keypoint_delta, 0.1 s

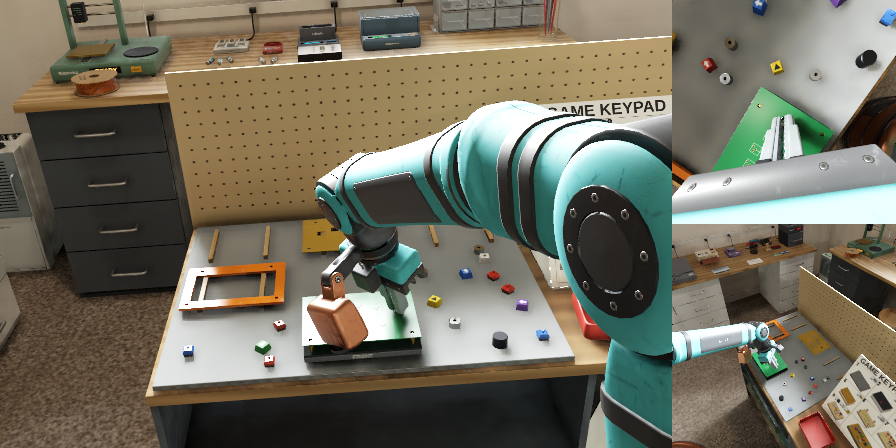R 52 612 850, 23 94 24, 73 0 -69, 5. Base. Camera 1412, -3 49 87, 100 6 0

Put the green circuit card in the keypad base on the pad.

R500503499503500498497500504 B500500500
